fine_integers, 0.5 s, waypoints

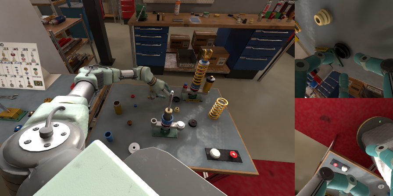R 336 -381 1129, 0 0 -100, -58 82 0, 71, tips 0 29 103, 44 25 147, -44 26 146. L 633 298 800, 44 -51 -74, -49 56 -67, 40, tips 0 28 147, 24 -14 147, -24 -14 147. Base. Head 38 46. Camera 89 49 1373, 55 42 -72, 61 -79 0
33610,-38081,112882,9476,-29934,45,7109,0,2863,10250,4411,2509,14658,-4436,2570,14638,63329,29850,79967,-9579,25438,-9819,4009,0,2825,14666,2418,-1398,14653,-2422,-1397,14654,0,0,0,6561,8020

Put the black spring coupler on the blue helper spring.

33589,-38066,112894,9475,-29936,46,7118,0,2855,10255,4467,2573,14643,-4476,2569,14629,63741,29684,79398,-9855,25223,-9701,4040,0,2899,14689,2435,-1419,14677,-2436,-1419,14678,-1,-1,-7,6554,8020
